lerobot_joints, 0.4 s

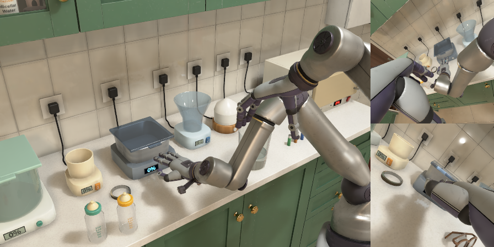R joints -21 39 118 -100 66 141, 596 -182 40, 25 -24 -94, 68 -65 34, 51, tips 58 97 81, 34 159 105, 6 170 111, -22 160 106. L joints -68 11 82 -33 78 43, 320 -31 387, 0 0 -100, -92 39 0, 106, tips 17 12 136, 28 -115 137, 6 -116 138, -18 -116 134. Camera 354 758 832, 18 -85 -50, -98 -21 -1
{"right_j1.pos": -20.6, "right_j2.pos": 39.0, "right_j3.pos": 117.6, "right_j4.pos": -100.1, "right_j5.pos": 65.8, "right_j6.pos": 140.7, "right_grip.pos": 49, "right_thumb_x.pos": 57.8, "right_thumb_y.pos": 96.7, "right_thumb_z.pos": 81.4, "right_index_x.pos": 33.5, "right_index_y.pos": 159.2, "right_index_z.pos": 105.1, "right_middle_x.pos": 5.5, "right_middle_y.pos": 170.0, "right_middle_z.pos": 110.7, "right_ring_x.pos": -22.3, "right_ring_y.pos": 160.4, "right_ring_z.pos": 106.1, "left_j1.pos": -67.8, "left_j2.pos": 11.2, "left_j3.pos": 82.2, "left_j4.pos": -33.1, "left_j5.pos": 78.0, "left_j6.pos": 43.4, "left_grip.pos": 100, "left_thumb_x.pos": 16.5, "left_thumb_y.pos": 12.1, "left_thumb_z.pos": 135.8, "left_index_x.pos": 28.4, "left_index_y.pos": -114.9, "left_index_z.pos": 137.3, "left_middle_x.pos": 5.5, "left_middle_y.pos": -115.6, "left_middle_z.pos": 137.8, "left_ring_x.pos": -17.6, "left_ring_y.pos": -116.1, "left_ring_z.pos": 133.8}

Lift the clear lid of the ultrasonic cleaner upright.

{"right_j1.pos": -19.9, "right_j2.pos": 39.0, "right_j3.pos": 117.1, "right_j4.pos": -100.7, "right_j5.pos": 65.3, "right_j6.pos": 140.2, "right_grip.pos": 49, "right_thumb_x.pos": 57.5, "right_thumb_y.pos": 97.1, "right_thumb_z.pos": 81.1, "right_index_x.pos": 33.9, "right_index_y.pos": 159.2, "right_index_z.pos": 105.1, "right_middle_x.pos": 5.5, "right_middle_y.pos": 170.0, "right_middle_z.pos": 110.8, "right_ring_x.pos": -21.8, "right_ring_y.pos": 160.5, "right_ring_z.pos": 106.1, "left_j1.pos": -67.8, "left_j2.pos": 11.2, "left_j3.pos": 82.1, "left_j4.pos": -33.1, "left_j5.pos": 78.0, "left_j6.pos": 43.4, "left_grip.pos": 100, "left_thumb_x.pos": 16.5, "left_thumb_y.pos": 12.1, "left_thumb_z.pos": 135.8, "left_index_x.pos": 28.4, "left_index_y.pos": -114.9, "left_index_z.pos": 137.3, "left_middle_x.pos": 5.5, "left_middle_y.pos": -115.6, "left_middle_z.pos": 137.8, "left_ring_x.pos": -17.6, "left_ring_y.pos": -116.1, "left_ring_z.pos": 133.8}
